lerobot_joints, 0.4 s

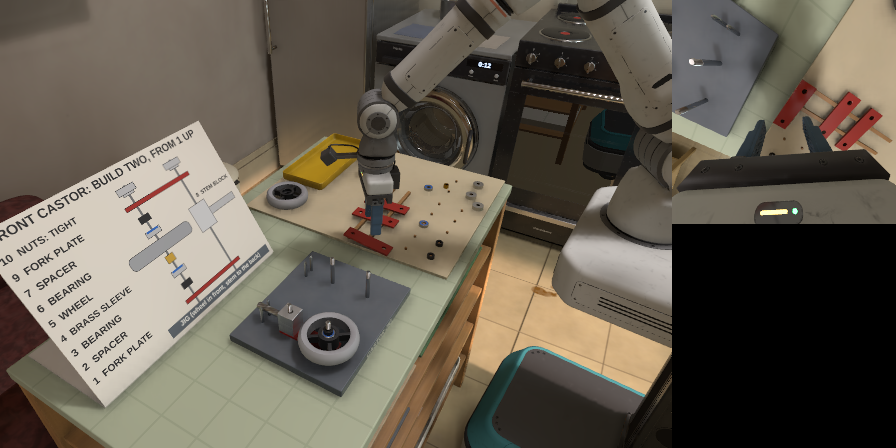R joints -34 34 104 0 42 -9, 499 297 885, 0 0 -100, 68 -74 0, 52. Torso joints 480. Camera 87 975 1453, 48 -65 -59, -81 -59 -1
{"j1.pos": -34.0, "j2.pos": 34.2, "j3.pos": 104.0, "j4.pos": 0.1, "j5.pos": 41.9, "j6.pos": -8.6, "grip.pos": 48, "t1.pos": 480.0}

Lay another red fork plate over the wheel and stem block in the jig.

{"j1.pos": -33.6, "j2.pos": 35.3, "j3.pos": 106.5, "j4.pos": 0.2, "j5.pos": 38.2, "j6.pos": 26.1, "grip.pos": 40, "t1.pos": 480.0}
